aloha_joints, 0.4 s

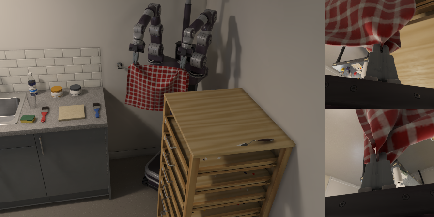R joints -12 3 3 106 2 46 -7, 460 -100 531, 36 10 -93, -30 95 -1, 2. L joints -4 -19 -8 138 -5 48 19, 314 186 530, 37 4 -93, -19 98 -3, 2. Torso joints 982. Camera 1979 1026 1334, -74 -43 -52, -53 85 5
[-0.072, -0.331, -0.140, 2.408, -0.095, 0.836, 0.323, 0.02, -0.204, 0.056, 0.053, 1.846, 0.038, 0.800, -0.130, 0.03, 0.982]

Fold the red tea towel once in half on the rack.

[0.238, -0.291, -0.076, 2.478, -0.021, 0.839, 0.193, 0.00, -0.385, 0.199, 0.093, 1.772, 0.035, 0.796, -0.115, 0.00, 0.982]
